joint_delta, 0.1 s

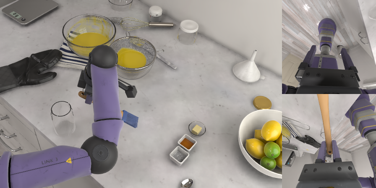R joints 50 81 -21 90 97 -106 109, 316 -371 251, 17 24 -96, -97 19 -12, 16. L joints 91 13 -63 108 97 -115 96, 277 -8 264, 0 0 -100, 0 -100 0, 68. Torso joints 458. Camera -282 -427 946, 65 -9 -75, -8 -100 6

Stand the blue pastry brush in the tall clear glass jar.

R578457508493591496638484 L495502497504495504499500 T503
